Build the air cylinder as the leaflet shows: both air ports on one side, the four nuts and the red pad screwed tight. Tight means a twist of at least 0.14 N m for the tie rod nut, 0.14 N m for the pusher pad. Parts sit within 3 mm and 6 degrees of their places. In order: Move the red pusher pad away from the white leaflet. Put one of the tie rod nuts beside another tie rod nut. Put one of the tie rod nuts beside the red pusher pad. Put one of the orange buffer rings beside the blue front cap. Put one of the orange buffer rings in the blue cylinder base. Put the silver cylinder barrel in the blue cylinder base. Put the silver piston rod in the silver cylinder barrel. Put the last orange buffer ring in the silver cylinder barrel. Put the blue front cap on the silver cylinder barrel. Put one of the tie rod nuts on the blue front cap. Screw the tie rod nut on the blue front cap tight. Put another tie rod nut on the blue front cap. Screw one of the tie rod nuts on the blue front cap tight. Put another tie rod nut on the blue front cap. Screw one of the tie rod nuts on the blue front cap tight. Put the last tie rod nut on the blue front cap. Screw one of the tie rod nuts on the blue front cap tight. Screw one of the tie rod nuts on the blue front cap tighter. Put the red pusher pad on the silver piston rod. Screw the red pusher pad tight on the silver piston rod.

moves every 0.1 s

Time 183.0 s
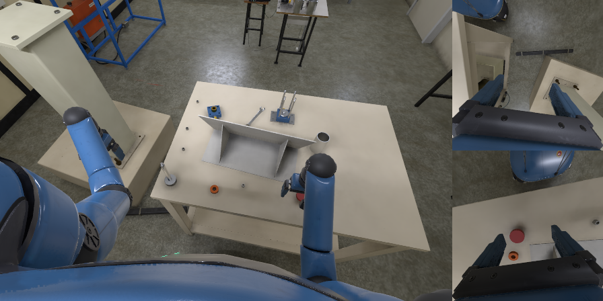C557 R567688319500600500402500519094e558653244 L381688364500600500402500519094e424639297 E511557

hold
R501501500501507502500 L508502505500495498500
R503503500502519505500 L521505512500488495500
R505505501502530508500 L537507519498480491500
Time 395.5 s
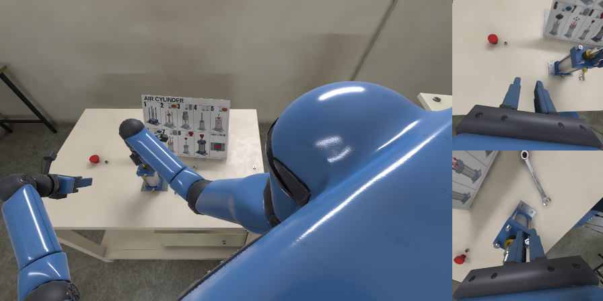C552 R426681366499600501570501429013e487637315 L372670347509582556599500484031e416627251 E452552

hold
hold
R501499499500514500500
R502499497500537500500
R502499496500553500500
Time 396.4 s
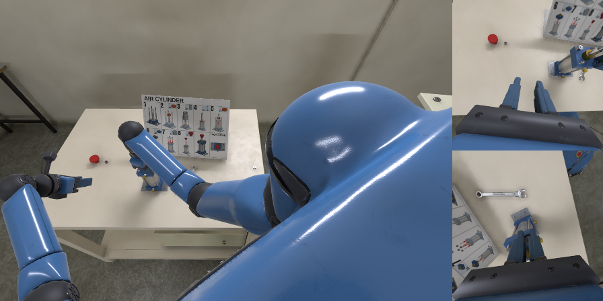C552 R427681364500600501473501404012e487638313 L372670347509582556599500484031e416627251 E452552

R498499496500558500500
R497499497500558500500
R497499498500558500500
R497499499500559500500
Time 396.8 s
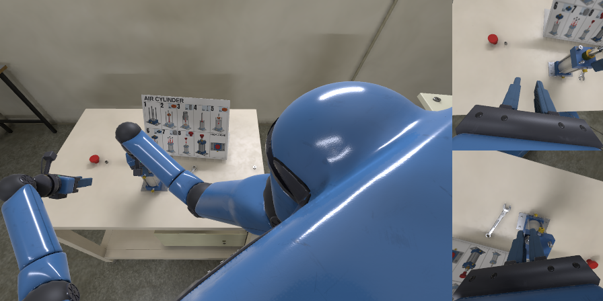C552 R425681362501600500404501471012e486638313 L372670347509582556599500484031e416627251 E452552

R497499499500559500500
R497499500500558500500
R497499501500558500500
R498499501500545500500
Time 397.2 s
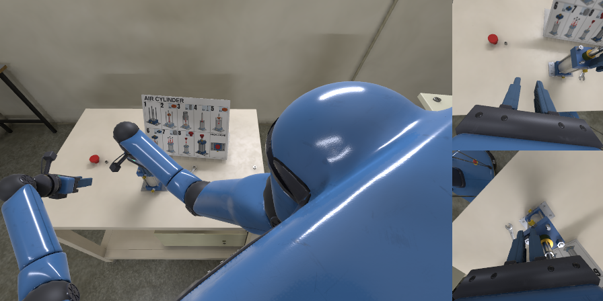C552 R423681363501600499417501556012e485637314 L372670347509582556599500484031e416627251 E452552

R500499500500522500500
hold
hold
R501499499500500500515
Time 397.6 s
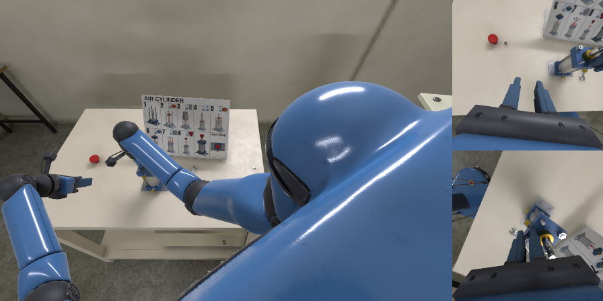C552 R423681363501600499430501571012e485636314 L372670347509582556599500484031e416627251 E452552

R501499499500500500506
hold
hold
R499499501501497500500
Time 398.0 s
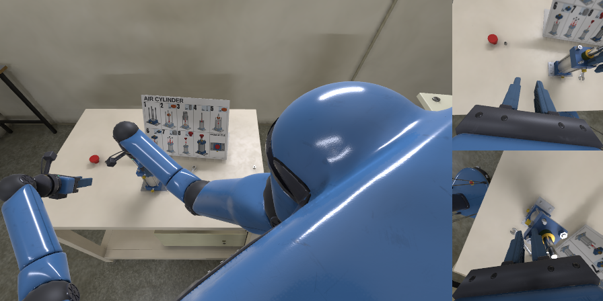C552 R423681363501600499430501571018e484637315 L372670347509582556599500484031e415628252 E452552

R497500495500487499500
R495500489500474500500
R501500488500459500500
R508499490500448500500
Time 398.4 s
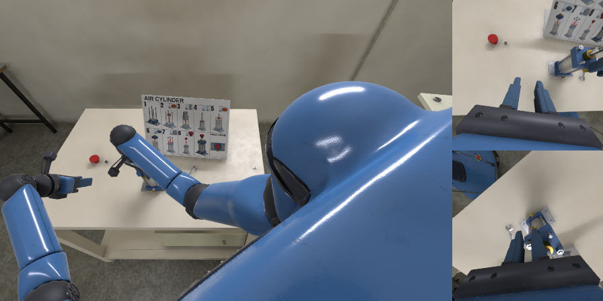C552 R423681358501600500404501529018e485638312 L372671347509582556599500484031e416627251 E452552

R512500495500444500500
R513500500500442500500
R513500504500442500500
R511500507500442500500
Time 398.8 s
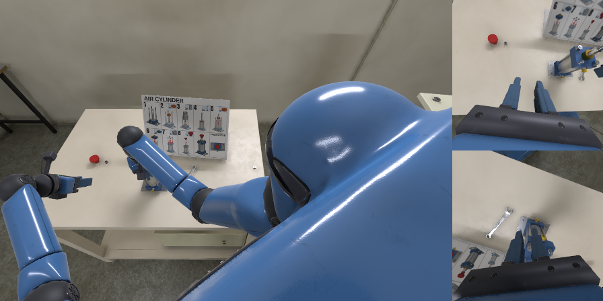C552 R428681359500600501411501454018e489641311 L372670347509582556599500484031e415627252 E452552

R509500509500442499500
R507500511500442499500
R505499512500442500500
R502499512500442500500
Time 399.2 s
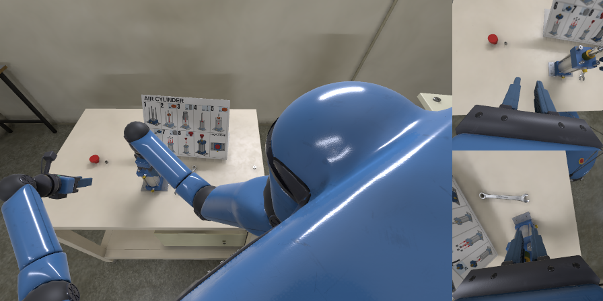C552 R431681363500600501481501402018e491641312 L372670347509582556599500484031e416627251 E452552

R497500511500442500500
R493500509500444500500
R489499502500454500500
R486500496500467500500
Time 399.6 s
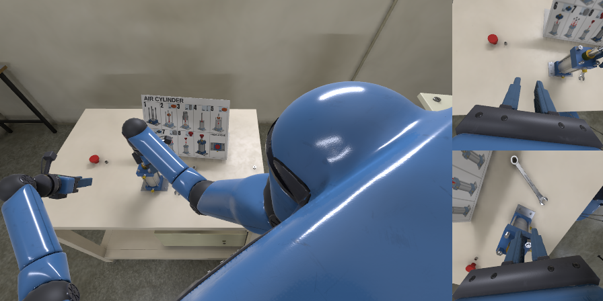C552 R427681366499600500563501422018e488638315 L372670347509582556599500484031e416627251 E452552

R490503495501482500500
R497507497
R500507499
R501510499
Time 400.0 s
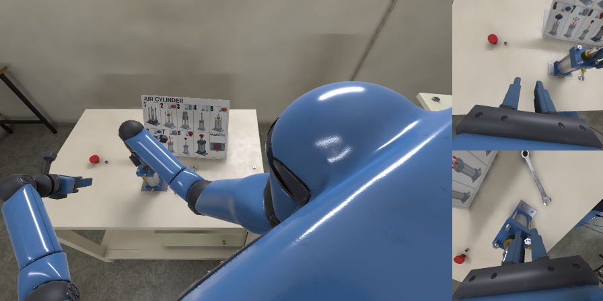C552 R425682366499600501571502429018e486637316 L371670347509582557599500484031e415628252 E452552

hold
hold
R500510499499501499482
hold
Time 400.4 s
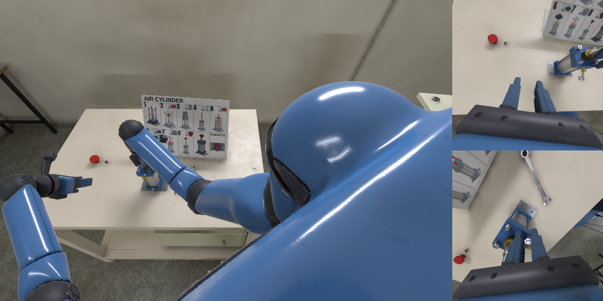C552 R425682366499600501570501429018e486637316 L371670347509582557599500484031e415628252 E452552

hold
R500510499500500500500
hold
hold
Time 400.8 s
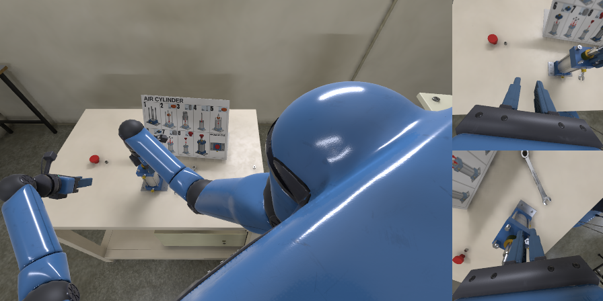C552 R425682366499600500571501429012e486637316 L371670347509582556599500484031e415628252 E452552

hold
hold
hold
hold
R501510498500526500500
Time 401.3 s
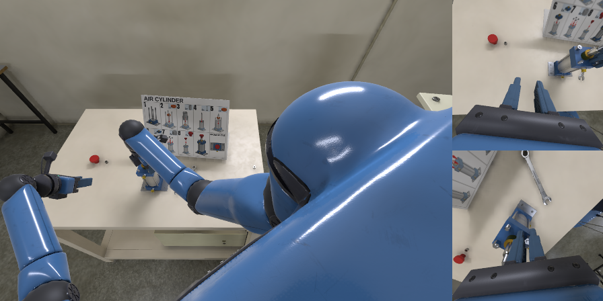C552 R425682366499600501567502426012e486637316 L371670347509582557599500484031e415628252 E452552

R502510496500551500500
R502510496500559500500
R501510496499559500500
R500510496499559500500
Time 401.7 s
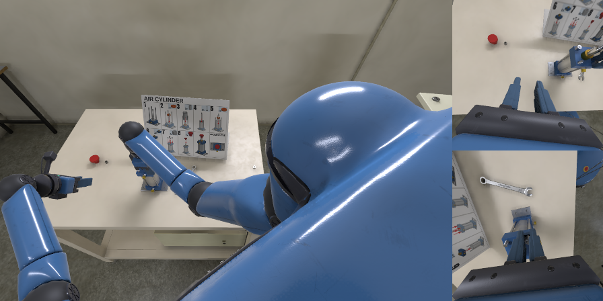C552 R426682365499600502486502401012e486638315 L371670348509582557599500484031e415628252 E452552

R499510496499560500500
R499510497499560500500
R498510497499560500500
R498510498499559500500
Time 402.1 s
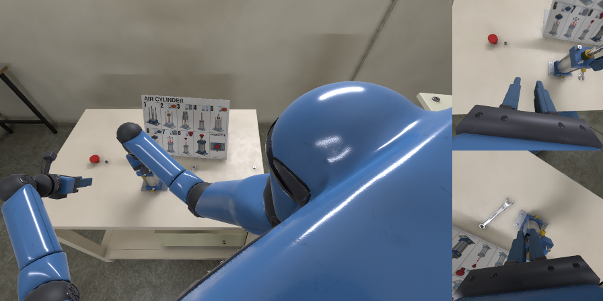C552 R425682364500600501414501450012e486638314 L371670348509582557599500484031e415628252 E452552

R498510499499559500500
R498510500499560499500
R498510500499560499500
R498510501499560500500
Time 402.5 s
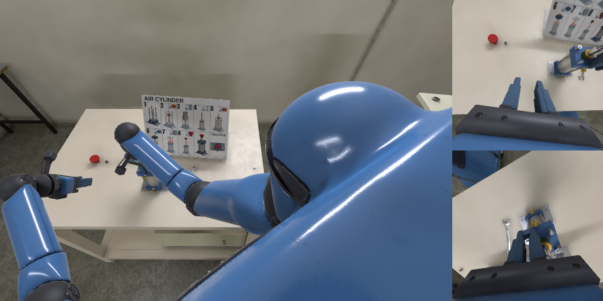C552 R423682364501600501406500535012e485637315 L371670348509582557599500484031e415628252 E452552

R499510502499558500500
R500510502499544499500
R501510501499529499500
R501510501499523499500
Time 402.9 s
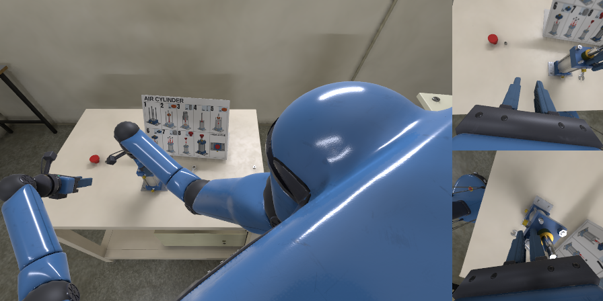C552 R423682364500600500440500580014e484636316 L372670348509582557599500484031e415628252 E452552

R502510501500521499500
R502510500499513499500
hold
hold
R503510500499502499514
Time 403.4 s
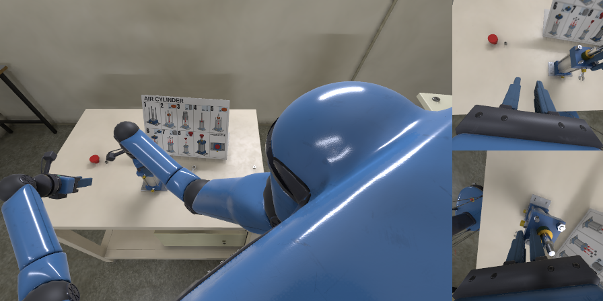C552 R422682364500600500452500588014e484636316 L372670347509582557599500484031e415628252 E452552

R503510500499502499503
hold
R501507501
R500503504
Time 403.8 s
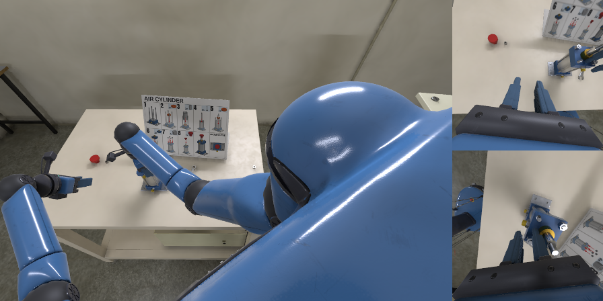C552 R422682365500600500452500588022e484636317 L371670348509582557599500484031e415628253 E452552

R502498501
R503492499
R504486498
R505480497
